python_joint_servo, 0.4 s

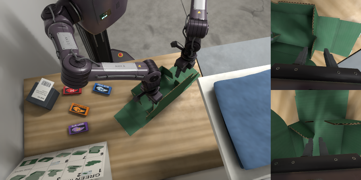R joints 106 23 -121 92 -62 5 72, 543 -112 69, 16 -1 -99, -99 6 -16, 15. L joints 98 34 -101 91 -68 6 145, 552 94 115, 14 -22 -97, 7 97 -21, 45. Torso joints 753. Base. Camera 679 -381 1054, -23 24 -94, 71 71 1
right.servo_j([1.855, 0.405, -2.120, 1.609, -1.078, 0.086, 1.254])
right.gripper.move(0.015)
left.servo_j([1.702, 0.590, -1.765, 1.594, -1.182, 0.104, 2.537])
left.gripper.move(0.045)
torso.move(0.753)
base.move(0.000, 0.000, 0.000)

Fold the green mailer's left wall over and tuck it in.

right.servo_j([1.854, 0.403, -2.120, 1.605, -1.079, 0.091, 1.253])
left.servo_j([1.750, 0.220, -1.877, 1.379, -1.252, 0.125, 2.666])
torso.move(0.752)
